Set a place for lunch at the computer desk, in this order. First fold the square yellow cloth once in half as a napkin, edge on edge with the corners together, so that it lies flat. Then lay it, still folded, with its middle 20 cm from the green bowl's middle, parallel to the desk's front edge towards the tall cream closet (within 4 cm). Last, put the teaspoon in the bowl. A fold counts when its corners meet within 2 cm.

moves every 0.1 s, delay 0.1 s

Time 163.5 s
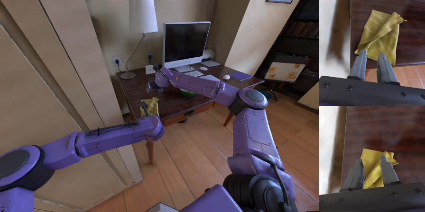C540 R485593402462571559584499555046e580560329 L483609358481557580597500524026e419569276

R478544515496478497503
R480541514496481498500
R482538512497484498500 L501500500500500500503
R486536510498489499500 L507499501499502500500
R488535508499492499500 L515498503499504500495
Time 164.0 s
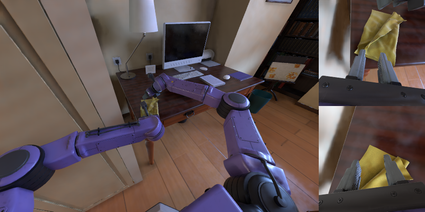C540 R477609408451576544567500574050e572567333 L483609358481557580597500524029e419569276

R491531506499495499500 L522498504499506500500
R494526505 L525498505499507500500
R496521503500498500500 L526498504499508500500
R499517502500498500500 L524498504499508500500
R499511503500496500500 L518498502
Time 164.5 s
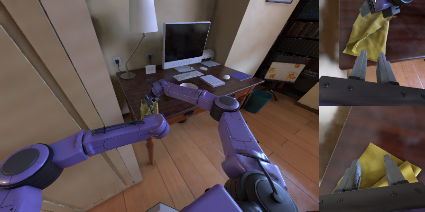C540 R474621410449577540562500579050e567573335 L492608360488558580599500515024e424570278

R499506504500493500500 L510498502500503500503
R499502506500490500500 L504499500
R499502508500487500500 L501500500500500500497
R500502510500486500500
R500502510500485500500 L500501500500500500500
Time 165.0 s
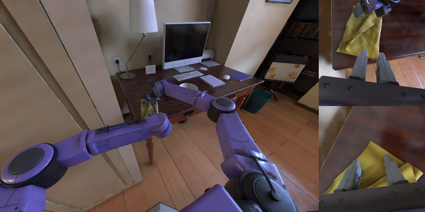C540 R474622412445576534553500585050e565574335 L495608361490558581599500512022e426570279

R500502510500485500500 L500500500
R500502510500486500500
R500502509500487500500
R500502508500489500500
R500502505500492499500
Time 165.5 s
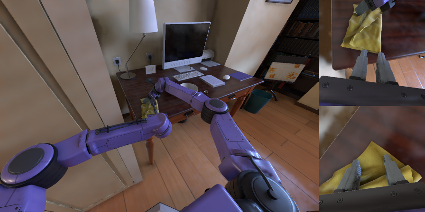C540 R474622416440576523536500593050e558577336 L495608361490558581599500512022e426570279

hold
hold
hold
R500502501500500500500
hold
L499501502500500500494
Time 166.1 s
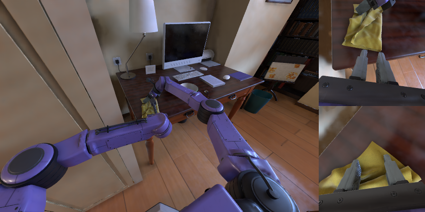C540 R474622417439576520531500595050e554577336 L495608361490558581599500512022e426570279

L495504509
L490508517501500500493
L484511526502499500500
L482513530
L481514531503499500500
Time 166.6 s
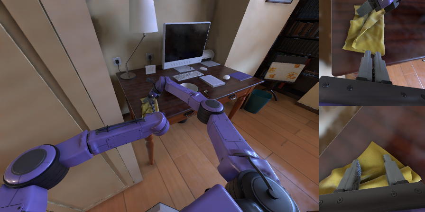C540 R474622417439576520531500595050e554577336 L492610366490558581599500513008e425572279

L483514529
L487514522
L492513516501500500503
L496514511501500500503
L498514508500500500497
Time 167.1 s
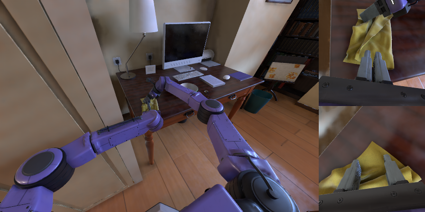C540 R474622417439576520531500595050e554577336 L487615375489556582599500513011e426577279

L499515507500500500500
L499514506
L505510506500502500500
L512505507500505500500
L517502507500507500500
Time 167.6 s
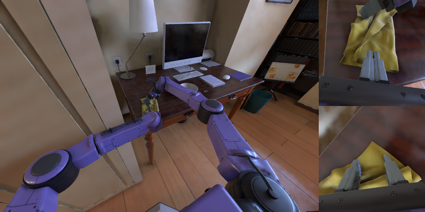C540 R474622417439576520531500595050e554577336 L487621378490556582599500512002e429581279

L520501508500508500500
L520501508500508500500
L520501508500508500500
L519501509500508500500
R501500500 L518499508500508500500
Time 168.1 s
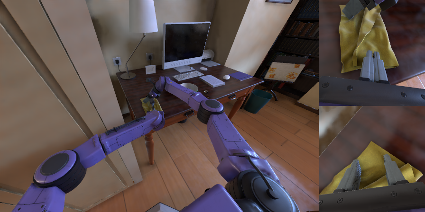C540 R474622417439576520531500595050e554577336 L495621381499556583600501501002e433582280

R501490500500499500500 L514491505
R501479499500498500500 L508482500500502500506
R501468495500496500500 L502475490500498499500
R502465490500493499503 L497475479500495500506
R503471484500488499500 L494479470500493500500
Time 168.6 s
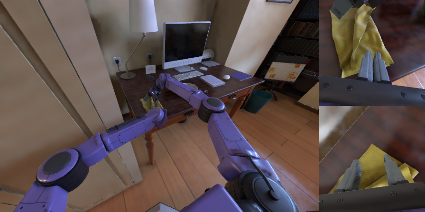C540 R474616416438576518529500596050e555575336 L498616381501556583600500498013e435581280

R504479479500482498492 L491484464499491500506
R505487473500478498500 L490488461499490500500
R506492469500475498490 L489489460499490500503
R507494466500475498500 L490491463499491500500
R508495466500474498500 L491492468499492500500
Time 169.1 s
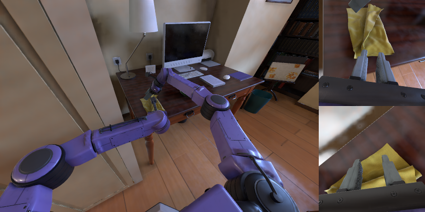C540 R476609407438578503504499600043e557571336 L495610367492556582600500509022e428573279

R508495467500475498500 L494495478
R508495469499476498500
R506496474499480498500
R505498480499485498503 L499500498
R503499487500491499500
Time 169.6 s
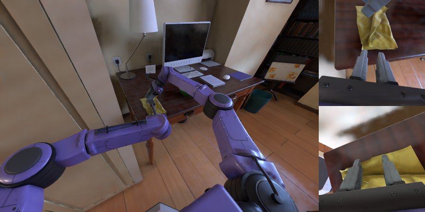C540 R479607395442580483472500596045e559569336 L493608360488557581599500515022e425569278

R501499493500495500495
hold
R500500499
hold
hold
hold
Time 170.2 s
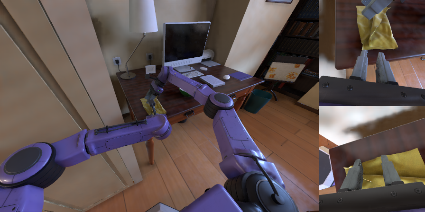C540 R479607393443580481467500595040e560569335 L493608360488557581599500515022e425569278

hold
R496508498500499499500 L498504509500499500500
R493516496501498498500 L496507519500498500503
R490524494501496497500 L494511528500497500500
R489527493501496497500 L493513533500496500497
R490525493 L494513532
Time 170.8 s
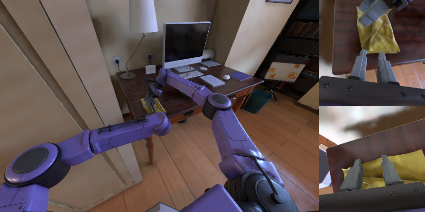C540 R477613391445581479465500594040e558571336 L492611367485557581598500518023e428571279

R492521495500498499500 L495513529500497500500
R495517497 L496513522
R497516498500499499500 L497512516
R498515499 L498513510
R498514499 L498512508
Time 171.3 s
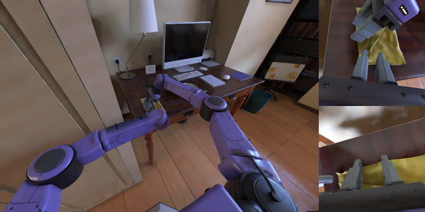C540 R475620390447582478463500593040e556573336 L490616376483557580598500520020e434576280

L498513507
L498512507
L499509505
L499506503500500500494
R500502500
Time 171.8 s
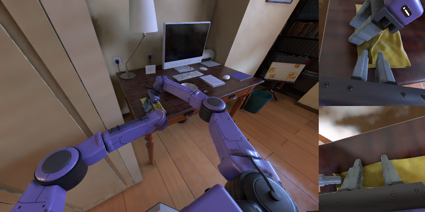C540 R474622390447582479463500593040e556574336 L490620378483557580598500520016e435579280

L499501501500500500493
L499500502
R500502500500500500500 L499500502500500500497
L500500502
L500500502
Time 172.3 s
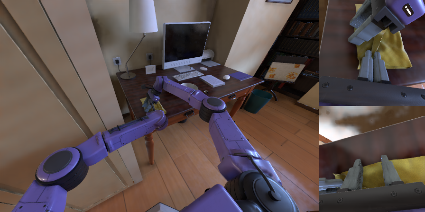C540 R474622390447582479463500593040e556574336 L489620379483557580598500520006e435579280

hold
L500500500
L500500499500500500490
hold
hold
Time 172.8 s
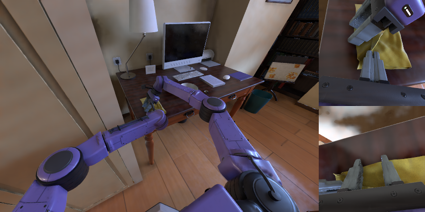C540 R474622390447582479463500593040e556574336 L490620379483557580598500520002e436579280

L499499500
L497497499
L494494496
L492495494
L491497492
L489499492
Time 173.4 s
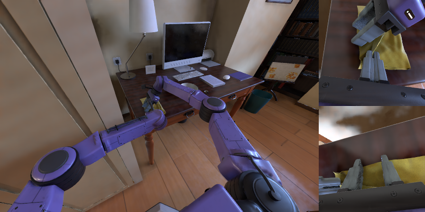C540 R474622390447582479463500593040e556574336 L488619377483557580598500520002e433578280

L489501492e486502498
L492501494
hold
hold
hold
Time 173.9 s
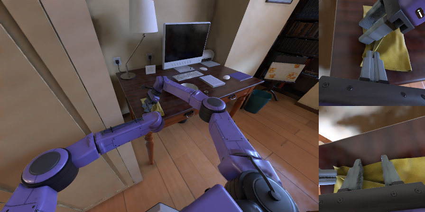C540 R474622390447582479463500593040e556575336 L485619375483557580598500520002e429578279

hold
L502491498502500500500
R500501499500500500505 L504481496503500500500
R500497499 L506473493505500501500
R500493498501500499527 L508470491506500501500
R501492496502500496500 L509470490507500502500
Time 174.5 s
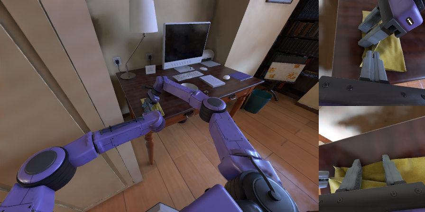C540 R474622390447582478463500593059e556575336 L486614374483554582598500520002e428576279

R502493493503500492520 L509472491507500502500
R502497491503500491500 L507480493
R502499491504500491500
hold
hold
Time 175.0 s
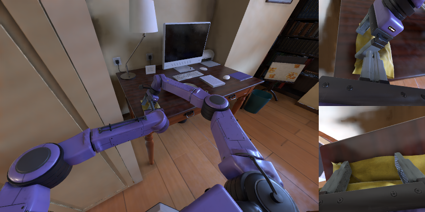C540 R475620387455587482463500593092e557571336 L489605371482548586598500520002e428571279

hold
R500500499500500499500
hold
hold
R497502497
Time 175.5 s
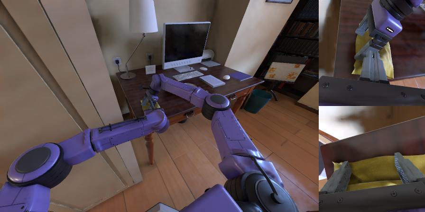C540 R475620387457588483463500593092e557570336 L489605371482548586598500520002e428571279

R494504495
R494508495
R496509497
hold
R500504499 L500499500
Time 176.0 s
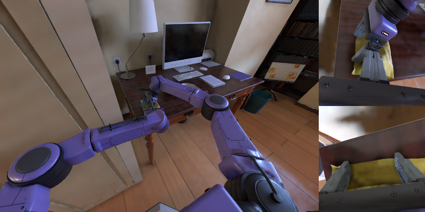C540 R474623385457588483463500593092e557571336 L489605371482548586598500520002e428571279

L499495499
L499491499
L498487499
R500502500 L499487500
R500502502 L498492500
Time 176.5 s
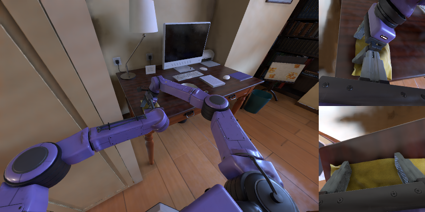C540 R474623385456588483463500593092e557572336 L488602371482548586598501520002e427569279

R501502504 L497499501
R502502507 L495506502
R503502508 L493511502
R503502509 L492514502
R503502509 L491516503
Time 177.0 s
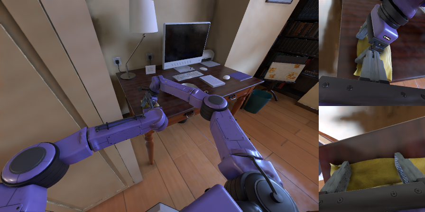C540 R474623387456588482462500593092e556572336 L487604371482548586598500520002e426570279

R503502509 L492516504
R503502509 L493515504
R503502507 L495513504
R502502506 L497510503
L498506502
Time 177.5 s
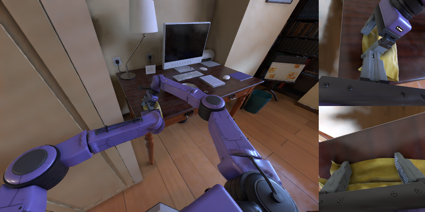C540 R475623390456588482463500593092e554572336 L484609372482548586598500520002e425573279

hold
hold
hold
L499508501
L497515501
L495520500
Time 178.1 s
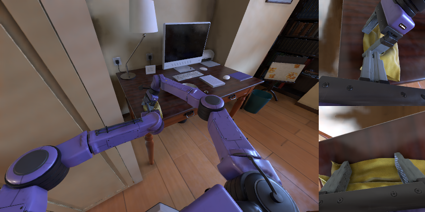C540 R475623391457588482463500593092e553572336 L484610373482548586598500520002e425574279

L493521499
L491519499
L490517498
L491515498
L493513499
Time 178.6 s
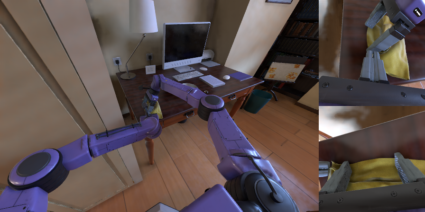C540 R475623391457588482463500593092e553572336 L481618372482548586598501520002e423577278

hold
L498506500
hold
hold
hold
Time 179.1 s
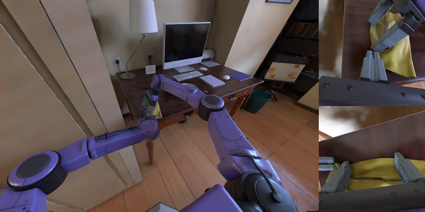C540 R475623391457588482463500593092e553572336 L480621372482548586598500520002e422579278

R500492501
R499482501
R497471502
R497465502500500500495
R499467505500503501500
R502471509500507502486
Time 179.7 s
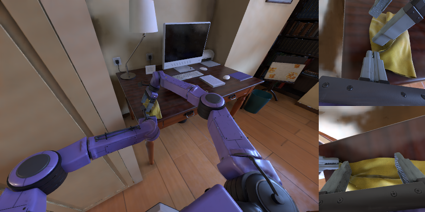C540 R475614391457588483463500593087e551567336 L480621372482548586598500520002e422579278

R506476514499513504500
R509480519499518506488
R511483522499521507500
R513486524499522508488
R516487524499523508500
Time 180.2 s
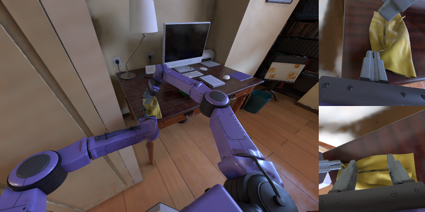C540 R477606397449585491482499598050e557566335 L480621372482548586598500520002e422579278

R518490522499523508496
R519493520500524507500
R519495517501524507496
R519497515502524506500
R519498513503523506496
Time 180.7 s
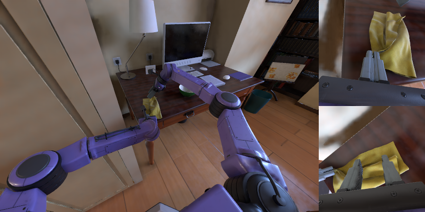C540 R483603405441581507510499600042e566567334 L480621372482548586598500520002e422579278

R520499512503523506500
R521500511503523506496e532508490
R522501511503523506500
R523502510503524506496
R523502510503524506500
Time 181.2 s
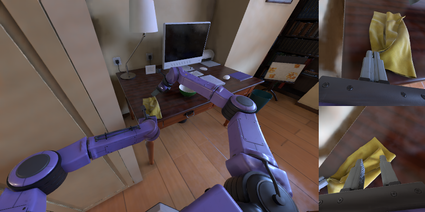C540 R491602409440575528540497591034e579569331 L480620372482548586598500520002e422578278

R523502509503523506496
R523501509503522506500
R521501508502520506500
R517501507502517505500
R513501505501513504500
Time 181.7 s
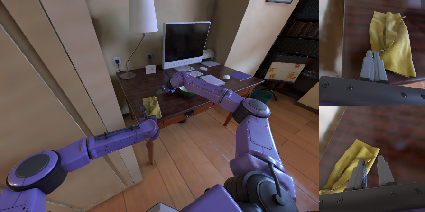C540 R501602413447569550568499573026e589570326 L480620372482548586598500520002e422578278

hold
R504500502500504501503
R501500501
hold
R500500500500500500496
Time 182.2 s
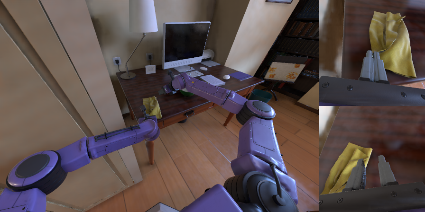C540 R504602414450567555575500567029e591570325 L480620372482548586598500520002e422578278

hold
hold
hold
hold
R492506503501502500504
R484513507501503500509
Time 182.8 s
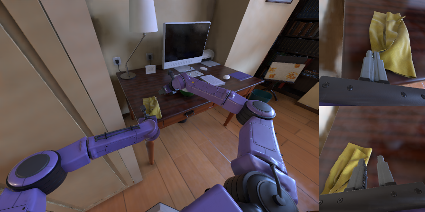C540 R504602414450567555575500567028e591571325 L480620372482548586598500520002e422578278

R475520511502505501500
R470524513502506501500
R473524511502506502500
R479522509502505501500
R486520507
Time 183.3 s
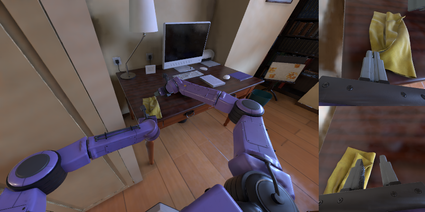C540 R495610418453565560579500562034e582572330 L480620372482548586598500520002e422578278

R491519505501502501505
R494519504
R497518503500500500485
R498513502
R498507500500500500482
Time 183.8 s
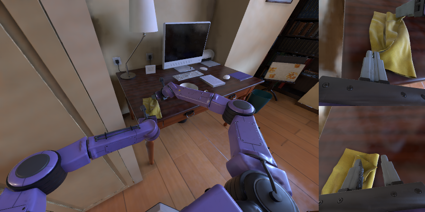C540 R492617420454564562580500560028e580574331 L480620372482548586598500520002e422578278

R498503500
R498501499500500500495
R498501499500500500495
R498500499
R498500499
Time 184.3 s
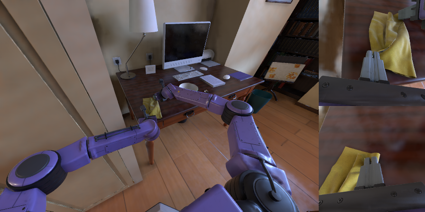C540 R491618420454564561580500560002e579575331 L480620372482548586598500520002e422578278

R498499499
R501492499
R505483499
R509475499
R511471498
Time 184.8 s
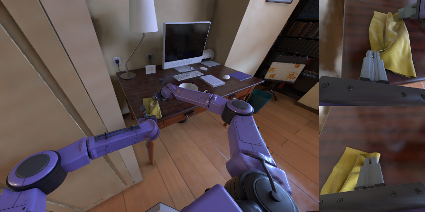C540 R491617420454564562580500560002e579574331 L480620372482548586598500520002e422578278

R512470497
R514470497
R513471496
R513474496
R509482497
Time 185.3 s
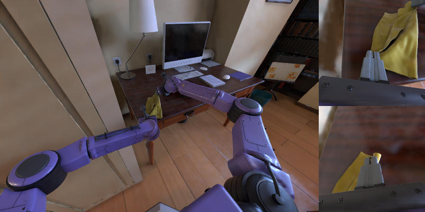C540 R496604419454564562580500560002e584570329 L480620372482548586598500520002e422578278

hold
hold
hold
hold
R505506500500501500500
R509512500500502500500
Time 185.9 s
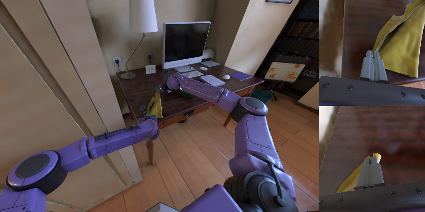C540 R498601418454564562580500560002e586569328 L480620372482548586598500520002e422578278

R513518500500504500500
R513521501500504500500
R512522501500504500500
R510522501500504500500e504510499
R506515501500503500500
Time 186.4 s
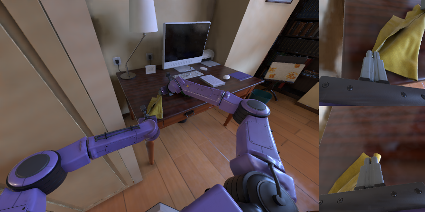C540 R503608418457564564583500556002e588571327 L480620372482548586598500520002e422578278

R503509501
hold
hold
hold
R505506499500504500500
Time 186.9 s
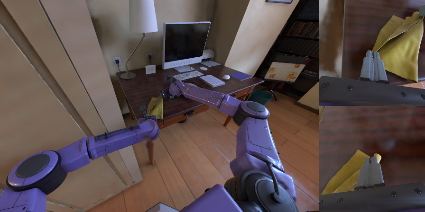C540 R504611418458564564584500554002e589573327 L480620372482548586598500520002e422578278

R509512499500507500500
R513517498500510500500
R514519498500511500500
R513519498500511500500
R512518498500510500500
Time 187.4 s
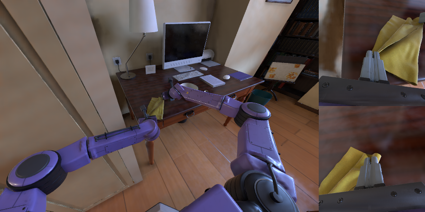C540 R507616418465564568589500546002e590574326 L480620372482548586598500520002e422578278

R508513499
R504507499500504500520
hold
hold
hold
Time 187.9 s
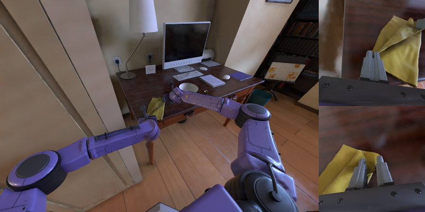C540 R510620417470564571592500539022e591575326 L480620372482548586598500520002e422578278

R500499500
R501493499
R501485498500500500504
R502479497
R502477494
R504477489500501500500
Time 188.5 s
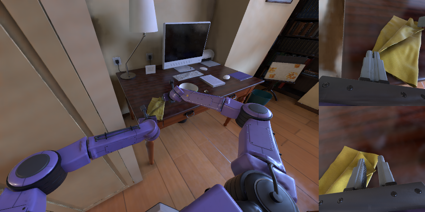C540 R510616417470564571592500539026e591574325 L480620372482548586598500520002e422578278

R505479485500502500504
R507482482
R507485481500503500500
R505490486
hold
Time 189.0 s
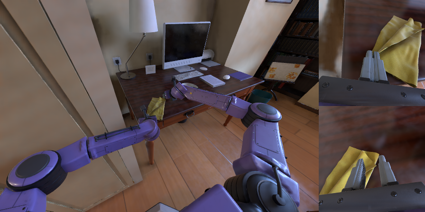C540 R512608411472564571593500537030e596572322 L480620372482548586598500520002e422578278

hold
hold
hold
R500501500498502502500
R500502501497504505504
R500505502495508510500
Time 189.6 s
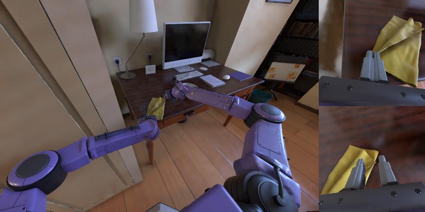C540 R513607409473564572594501535030e597571321 L480620372482548586598500520002e422578278

R500506502493510513500
R500508502492512516500
R500508503491513518500
R501508503490514518500
R501508503490514518500
